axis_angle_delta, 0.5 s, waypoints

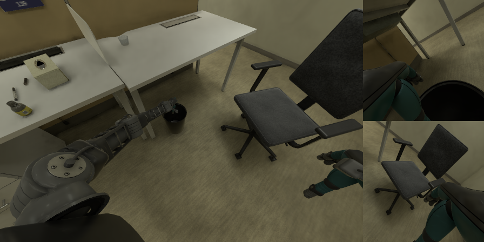R 495 -130 846, 0 0 -100, 100 0 0, 96, tips 15 -12 123, 21 106 124, 4 106 125, -13 107 122. L 636 618 344, 22 14 -97, -82 -52 -26, 96, tips 15 12 123, 21 -104 125, 4 -106 126, -12 -107 121. Base. Head 48 56. Camera 208 52 1166, 37 42 -83, 74 -67 0

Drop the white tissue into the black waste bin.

right position: 0.0 0.0 0.0
left position: -2.4 -3.9 4.3; rotation: -0.53 0.85 0.01 14.7; thumb: 0.0 0.0 0.0; index: 0.0 -0.1 0.0; middle: -0.1 0.1 0.0; ring: 0.0 0.0 0.0
base: 0.0 0.0 0.0
